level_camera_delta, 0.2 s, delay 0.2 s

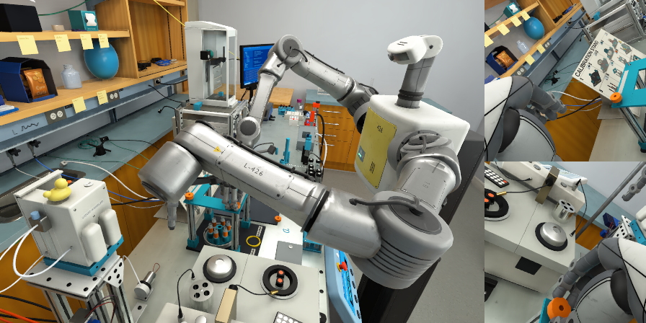R -7 494 665, 0 100 -2, -47 -1 -89, 18, tips 16 33 134, 27 67 135, 7 66 135, -11 46 60. L -168 380 506, -12 96 24, 44 26 -86, 104, tips 9 10 133, 25 -112 135, 6 -113 135, -11 -113 131. Base. Camera 731, 1 46 89, 100 -3 0

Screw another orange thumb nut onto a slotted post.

R499500499500581501485t501522493i497487495m499492496r500500500 L500500499t500500500i500500500m500500500 B500500500
